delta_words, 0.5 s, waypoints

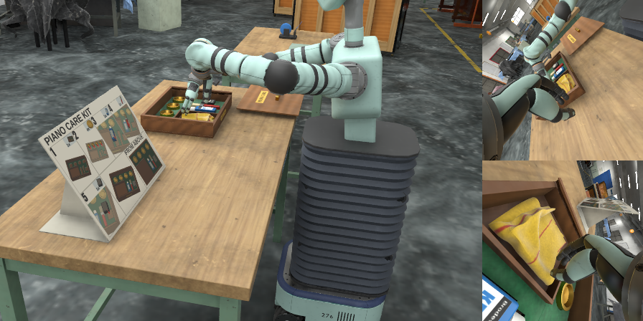R -187 677 1761, -31 95 6, -17 1 -99, 18, tips 13 24 104, 18 55 105, 4 55 105. L -91 525 1486, 0 100 1, -1 1 -100, 19, tips 13 -24 105, 18 -55 106, 4 -55 106. Base. Camera 725, 2 45 89, 100 -4 0

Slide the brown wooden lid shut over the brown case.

R right 26 up 38 away 12 tipnear 2 cw 3 tipright 5 open 1t500499500i500500500m500500500 L right 0 close 1t500500500i500500500m500499500 B500500500
